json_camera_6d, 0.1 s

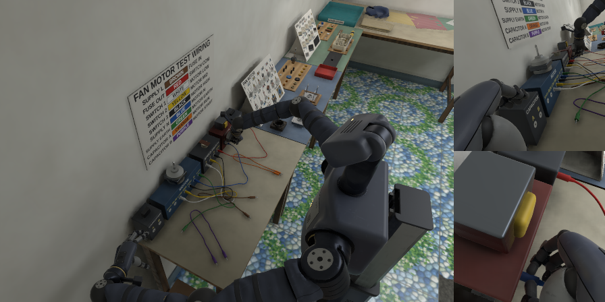R -5 -39 1637, -51 69 51, 45 -30 84, 0, tips 14 36 106, 18 56 109, 7 45 63, -10 43 56, -22 42 51. L -293 359 1070, 35 23 91, 13 95 -29, 96, tips 15 12 123, 21 -106 124, 4 -106 125, -13 -107 122, -28 -104 102. Camera 1166, 1 -71 -70
{"right": {"position": [-0.005, -0.039, 1.637], "rotation": [-0.734, -0.661, 0.157, 0.449, -0.297, 0.843], "gripper": 0.000, "thumb": [0.014, 0.036, 0.106], "index": [0.018, 0.056, 0.109], "middle": [0.007, 0.045, 0.063], "ring": [-0.010, 0.043, 0.056], "little": [-0.022, 0.042, 0.051]}, "left": {"position": [-0.293, 0.359, 1.070], "rotation": [0.929, -0.215, -0.300, 0.125, 0.949, -0.291], "gripper": 0.096, "thumb": [0.015, 0.012, 0.123], "index": [0.021, -0.106, 0.124], "middle": [0.004, -0.106, 0.125], "ring": [-0.013, -0.107, 0.122], "little": [-0.028, -0.104, 0.102]}}

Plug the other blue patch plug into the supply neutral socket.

{"right": {"position": [-0.014, -0.043, 1.640], "rotation": [-0.733, -0.663, 0.152, 0.443, -0.296, 0.846], "gripper": 0.000, "thumb": [0.021, 0.056, 0.093], "index": [0.024, 0.035, 0.093], "middle": [0.007, 0.045, 0.063], "ring": [-0.010, 0.044, 0.056], "little": [-0.021, 0.042, 0.051]}, "left": {"position": [-0.295, 0.359, 1.073], "rotation": [0.928, -0.217, -0.302, 0.126, 0.948, -0.293], "gripper": 0.096, "thumb": [0.015, 0.012, 0.123], "index": [0.021, -0.106, 0.124], "middle": [0.004, -0.106, 0.125], "ring": [-0.013, -0.107, 0.122], "little": [-0.028, -0.104, 0.102]}}
